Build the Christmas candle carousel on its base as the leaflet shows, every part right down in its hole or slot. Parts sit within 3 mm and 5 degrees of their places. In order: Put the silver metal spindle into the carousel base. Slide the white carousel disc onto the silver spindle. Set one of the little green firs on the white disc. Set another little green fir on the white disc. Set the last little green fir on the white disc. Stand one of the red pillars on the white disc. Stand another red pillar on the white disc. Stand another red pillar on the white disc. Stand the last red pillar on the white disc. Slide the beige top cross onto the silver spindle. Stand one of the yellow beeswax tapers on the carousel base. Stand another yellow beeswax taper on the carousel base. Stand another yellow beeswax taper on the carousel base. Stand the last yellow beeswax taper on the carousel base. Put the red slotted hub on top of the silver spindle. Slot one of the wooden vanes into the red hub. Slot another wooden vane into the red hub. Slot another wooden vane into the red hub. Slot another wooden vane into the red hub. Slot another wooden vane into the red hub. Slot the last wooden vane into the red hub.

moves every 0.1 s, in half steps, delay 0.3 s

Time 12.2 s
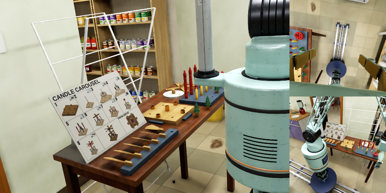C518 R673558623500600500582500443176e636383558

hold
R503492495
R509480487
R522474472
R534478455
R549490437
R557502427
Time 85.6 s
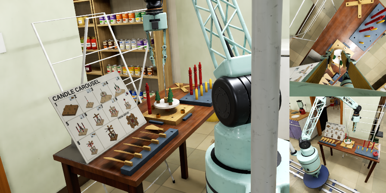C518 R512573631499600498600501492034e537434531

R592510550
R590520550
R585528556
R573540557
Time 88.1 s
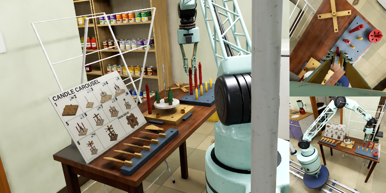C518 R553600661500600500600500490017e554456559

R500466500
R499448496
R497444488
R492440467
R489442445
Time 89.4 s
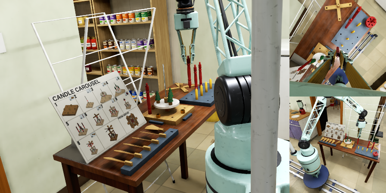C518 R546577628500600502600500490017e551430526

R460504403
R456506404
R451510407
R445518415495498503500
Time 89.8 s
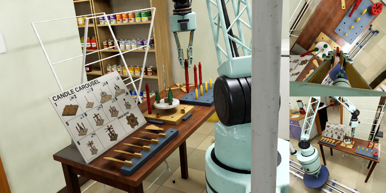C518 R538577607501600502600499491017e548422511

R438528429
R437536441
R441544459
R449550477
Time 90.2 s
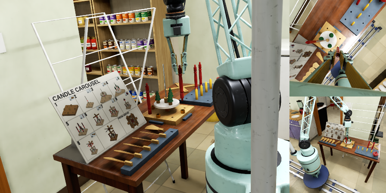C518 R527581588501600501600499492017e543418501

R465546492
R483536498499500502500
R496520501
hold
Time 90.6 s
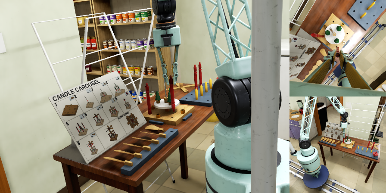C518 R516591582501600499600499492017e537420505

hold
hold
hold
R500502500
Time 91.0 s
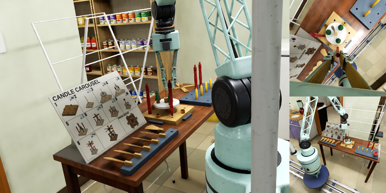C518 R516593582500600499600500492017e537421507

R498504500
R499508502
R500510502
R500512500
R500510500
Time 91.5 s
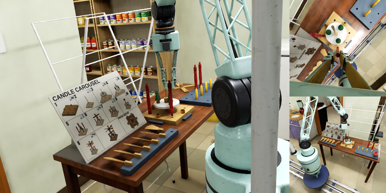C518 R515594582500600499600500492017e537421508

R500510500
R500510500
R500512500
R500510500
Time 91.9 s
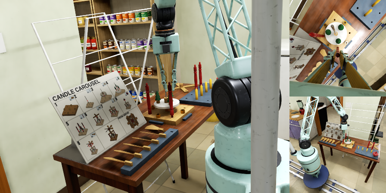C518 R515596582500600499600500492017e536422509

R500510500
R500508500
R500506500
R500500500
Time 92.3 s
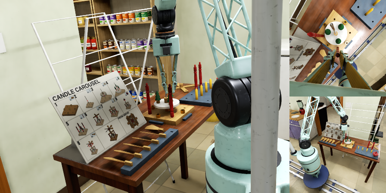C518 R515599582500600499600500492017e536423511

R500500500
hold
hold
hold
hold
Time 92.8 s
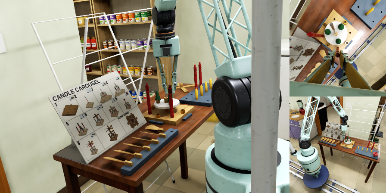C518 R515599582500600499600500492017e536423511

R500500500500500500517
hold
hold
hold
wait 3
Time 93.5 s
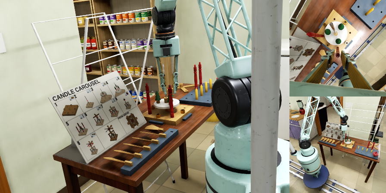C518 R515599582500600499600500492034e536423511

hold
hold
R500482500
R502462501
R505440505
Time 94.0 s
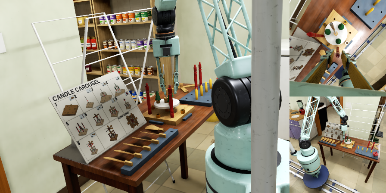C518 R515599582500600499600500492034e536423511

R510428514
R520418530
R532416546
R543428560
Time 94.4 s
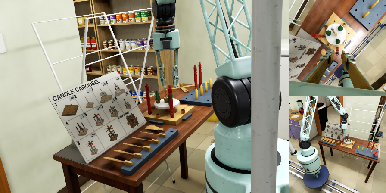C518 R517588584500600500600500492034e539419504

R552442570
R558462581
R564478586
R565492589
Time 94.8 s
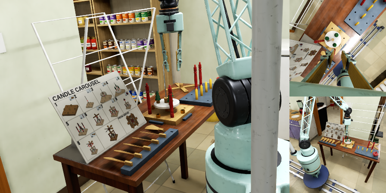C518 R523573593499600499600501492034e543418501

R563500592501502498500
R561506592
R560508595
R556510596
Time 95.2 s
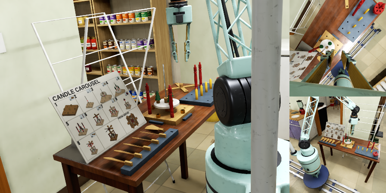C518 R538568614499600498600501492034e549424515

R554510596
R552514599
R550516597
R544524598
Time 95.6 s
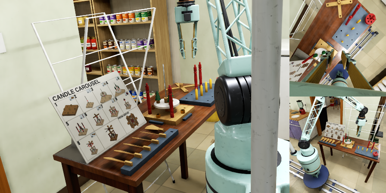C518 R550570634499600497600501491034e554433531

R540532599
R532544597
R522556591506500499500
R513570581
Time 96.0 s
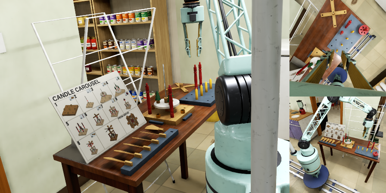C518 R560574655499600497600501491034e558446548

R506578567
R500576543
R499566521
R499552506506502499500
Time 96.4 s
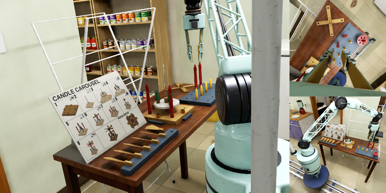C518 R563585671499600497600501491034e560458560

R500540502
R500520500
R500506500
hold
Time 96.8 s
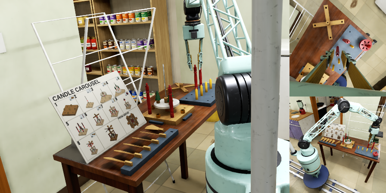C518 R563599675500600499600500490034e559467568

R500500500
hold
hold
hold
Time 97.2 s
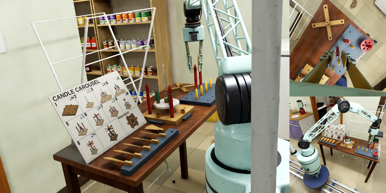C518 R563600675500600500600500490034e559466568

R499500502500500500466
hold
hold
hold
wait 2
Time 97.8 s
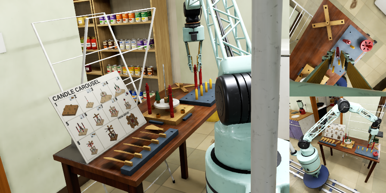C518 R563600675500600500600500490017e559466568

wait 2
R500484500
R500466498
R497450495
R489446490
R474446477
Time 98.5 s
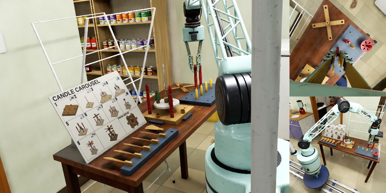C518 R563598675500600500600500490017e559465567

R456446463
R440456447
R427466437
R420478433496498501500
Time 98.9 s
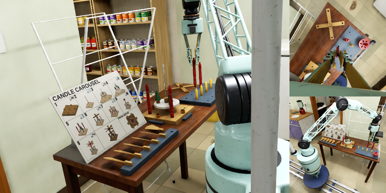C518 R559586672500600500600500490017e556457560

R418486431
R420496431
R420500431
R418504431
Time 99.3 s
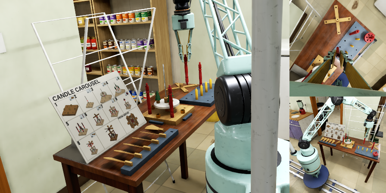C518 R543580658501600501600499491017e548446548

R418508431
R421518435
R425530438
R436542447
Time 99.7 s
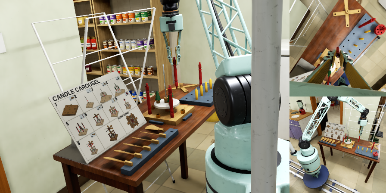C518 R528580645501600501600499491017e542441541

R451546458497498503500
R472544476
R487534491
R498520499
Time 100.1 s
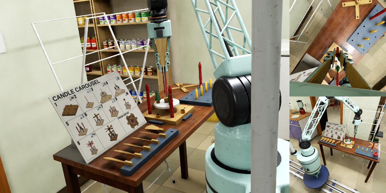C518 R512586632501600500600499491017e534437535

hold
hold
hold
hold
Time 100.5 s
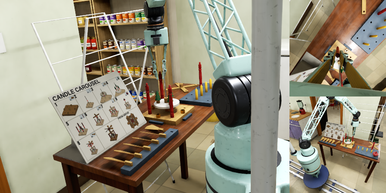C518 R508593628500600499600500492017e531439537

hold
R500504500
R500508500
R500510500
R500510500
R500512500
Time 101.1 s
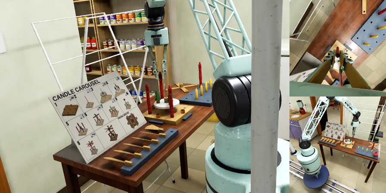C518 R508594628500600499600500492017e531439537

R500512500
R500510500
R500510500
R500512500
